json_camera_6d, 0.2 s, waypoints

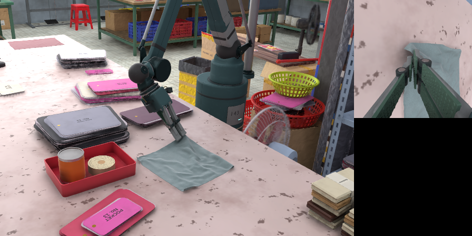R 5 66 1606, 53 82 21, 56 -16 -81, 1. Camera 1515, 3 -91 -41
{"arm": {"position": [0.005, 0.066, 1.606], "rotation": [0.633, -0.548, 0.546, 0.561, -0.161, -0.812], "gripper": 0.001}}

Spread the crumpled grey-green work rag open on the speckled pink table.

{"arm": {"position": [0.004, 0.069, 1.608], "rotation": [0.641, -0.532, 0.553, 0.559, -0.170, -0.812], "gripper": 0.000}}
